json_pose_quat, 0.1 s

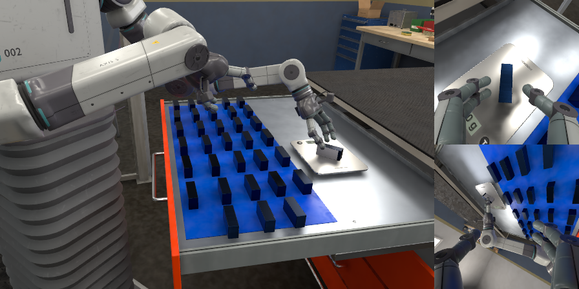R 479 239 270, 11 75 -66, -82 -31 -48, 88, tips 0 -53 145, 12 52 147, -12 52 147. L 629 552 69, 57 -1 -82, 0 -100 1, 52, tips 0 36 145, 12 -34 146, -12 -34 146. Camera 879 -396 514, -51 73 -45, 82 57 1
{"right": {"position": [0.479, 0.239, 0.270], "rotation": [0.387, -0.795, 0.443, 0.149], "gripper": 0.088, "thumb": [0.000, -0.053, 0.145], "index": [0.012, 0.052, 0.147], "middle": [-0.012, 0.052, 0.147]}, "left": {"position": [0.629, 0.552, 0.069], "rotation": [0.003, 0.954, 0.001, 0.301], "gripper": 0.052, "thumb": [0.000, 0.036, 0.145], "index": [0.012, -0.034, 0.146], "middle": [-0.012, -0.034, 0.146]}}

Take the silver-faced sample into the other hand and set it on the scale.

{"right": {"position": [0.478, 0.239, 0.270], "gripper": 0.089, "thumb": [0.000, -0.054, 0.145]}, "left": {"position": [0.610, 0.553, 0.110], "gripper": 0.055, "thumb": [0.000, 0.037, 0.145], "index": [0.012, -0.035, 0.146], "middle": [-0.012, -0.035, 0.146]}}
